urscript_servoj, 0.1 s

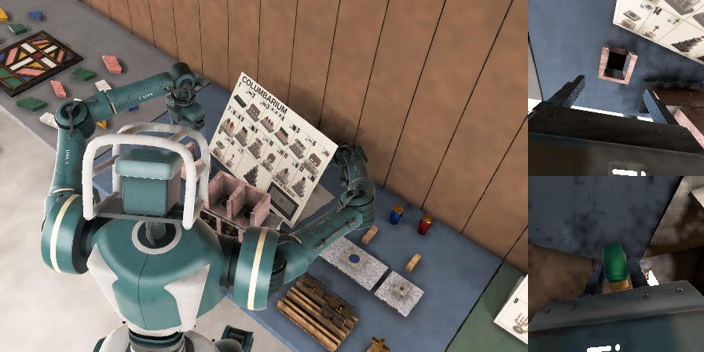R joints 83 42 -109 49 -21 40 -79, 682 -289 32, 53 60 -61, -75 66 0, 37. L joints 102 21 -90 75 -81 97 -157, 531 95 191, 1 0 -100, -51 -86 0, 104. Torso joints 345. Base. Camera -551 -299 1308, 65 9 -75, 19 -98 4
servoj([1.4474, 0.7277, -1.9073, 0.8524, -0.3606, 0.6995, -1.3812]) # right
rq_move(169) # right
servoj([1.7769, 0.3752, -1.5747, 1.3105, -1.4100, 1.6858, -2.7324]) # left
rq_move(14) # left
set_torso([0.345])
set_base([0.000, 0.000, 0.0000])

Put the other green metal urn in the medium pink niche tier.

servoj([1.4558, 0.7319, -1.9109, 0.8611, -0.3647, 0.6983, -1.3737]) # right
rq_move(186) # right
servoj([1.7770, 0.3757, -1.5746, 1.3115, -1.4099, 1.6858, -2.7320]) # left
set_base([0.000, 0.000, 0.0001])
